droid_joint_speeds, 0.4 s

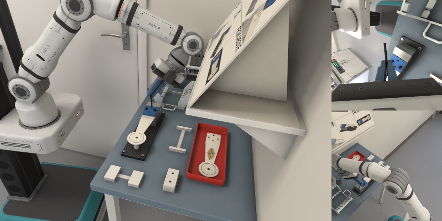R joints -3 34 78 -11 103 -103, 546 -21 118, -57 -22 -80, 77 22 -60, 5. Torso joints 371. Camera 663 -742 553, -7 82 -57, 99 12 4

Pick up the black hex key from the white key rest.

[-0.03, 0.02, -0.02, -0.02, 0.03, -0.15, 1.00, 0.000]
